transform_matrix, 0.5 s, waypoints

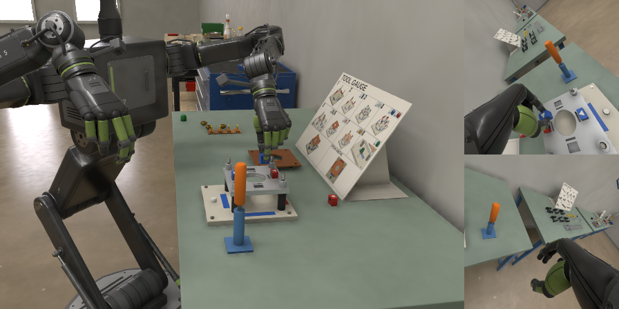R 430 -331 245, 0 0 -100, 100 -8 0, 41, tips 15 19 124, 24 75 125, 6 75 126, -10 40 66, -21 39 60. L 517 47 145, -1 0 -100, -81 59 1, 4, tips 15 -32 124, 16 -57 126, 7 -45 63, -10 -42 56, -22 -42 51. Base. Camera 1002 -747 517, -55 75 -37, 80 60 2
right matrix: 0.084 0.996 0.000 0.430 0.996 -0.084 -0.003 -0.331 -0.003 0.000 -1.000 0.245; gripper: 0.041; thumb: 0.015 0.019 0.124; index: 0.024 0.075 0.125; middle: 0.006 0.075 0.126; ring: -0.010 0.040 0.066; little: -0.021 0.039 0.060
left matrix: -0.589 -0.808 -0.008 0.517 -0.808 0.589 0.004 0.047 0.001 0.009 -1.000 0.145; gripper: 0.004; thumb: 0.015 -0.032 0.124; index: 0.016 -0.057 0.126; middle: 0.007 -0.045 0.063; ring: -0.010 -0.042 0.056; little: -0.022 -0.042 0.051
base: 0.000 0.000 0.000

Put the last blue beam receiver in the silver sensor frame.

left matrix: -0.700 -0.714 -0.002 0.531 -0.714 0.700 0.000 0.003 0.001 0.002 -1.000 0.120; gripper: 0.000; thumb: 0.016 -0.044 0.121; index: 0.018 -0.045 0.122; little: -0.021 -0.042 0.051
